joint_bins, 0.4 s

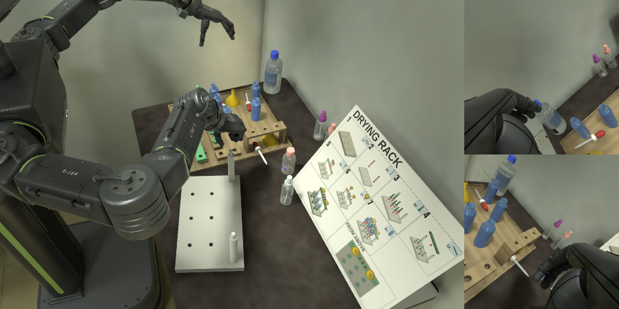R joints 105 43 -106 113 66 -59 63, 533 -99 170, -1 3 -100, 96 30 0, 28, tips 12 19 104, 20 60 105, 5 59 105, -9 34 56, -18 33 50. L joints 99 59 -84 105 70 -69 50, 580 243 264, 10 -9 -99, -99 1 -10, 81, tips 13 10 103, 18 -89 104, 3 -90 105, -11 -90 102, -24 -88 86. Torso joints 630. Base. Camera 383 -762 875, 15 65 -75, 97 -24 -1

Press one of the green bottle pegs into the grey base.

120 87 127 112 120 134 134 90 128 128 128 128 128 128 128 128 128 128 128 128 128 128 128 129 128 128 128 129 127 128 255 128 128 128 128 128 128 128 128 128 128 128 128 128 128 128 126 128 128 128
